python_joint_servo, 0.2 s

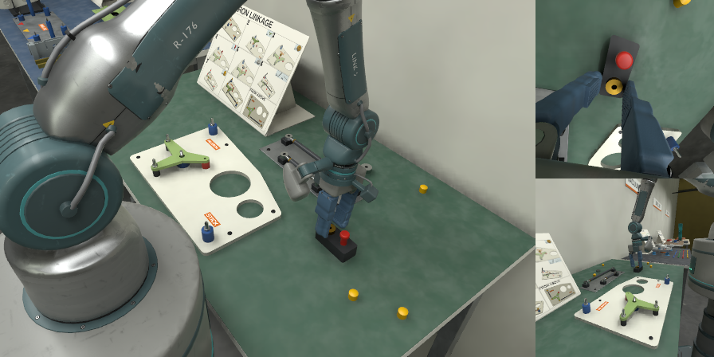R joints 2 49 114 0 25 -90, 474 -15 40, -15 0 -99, -99 3 15, 37. Torso joints 355. Base. Camera 2 -430 684, 47 61 -64, 79 -62 -1
arm.servo_j([0.034, 0.851, 1.998, -0.005, 0.439, -1.565])
arm.gripper.move(0.037)
torso.move(0.355)
base.move(0.000, 0.000, 0.000)

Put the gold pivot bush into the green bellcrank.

arm.servo_j([0.032, 0.863, 1.990, -0.004, 0.432, -1.564])
